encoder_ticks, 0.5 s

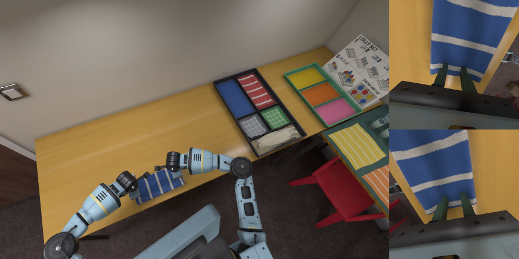R joints 129 27 -99 90 -85 83 -26, 553 -116 835, 0 0 -100, 100 -2 0, 30. L joints 135 24 -108 91 -79 77 -27, 546 106 836, 0 0 -100, -100 2 0, 30. Torso joints 318. Base. Camera 251 -48 1943, 41 -22 -89, -41 -91 4
3510,2350,918,3074,1083,2995,1753,30,3581,2324,821,3086,1147,2928,1741,30,318,0,0,2048

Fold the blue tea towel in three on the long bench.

3505,2340,919,3044,1082,2995,1728,30,3574,2318,821,3061,1146,2928,1729,30,318,0,0,2048
